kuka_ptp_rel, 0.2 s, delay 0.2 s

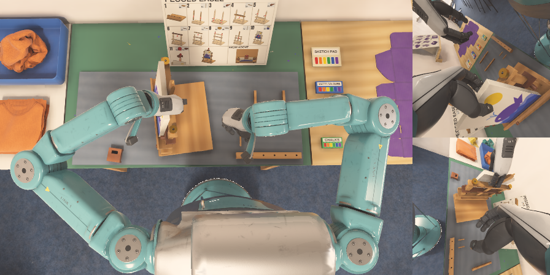R joints 95 19 -68 118 88 -99 50, 325 -20 380, -23 -26 -94, 63 70 -35, 32, tips 15 24 124, 24 71 125, 6 71 125. L joints 83 57 -61 126 87 -80 -23, 415 192 356, 31 23 -92, -14 97 20, 36, tips 15 -20 124, 23 -71 126, 6 -72 125. Torso joints 387. Base. Camera 178 80 1154, 18 -1 -98, -1 -100 0

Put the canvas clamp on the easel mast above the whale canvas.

R: GRIP(32.5)
L: PTP_REL {A1 0.35, A2 -0.19, A3 0.13, A4 0.09, A5 0.27, A6 -0.33, A7 0.34}
L: GRIP(42.6)
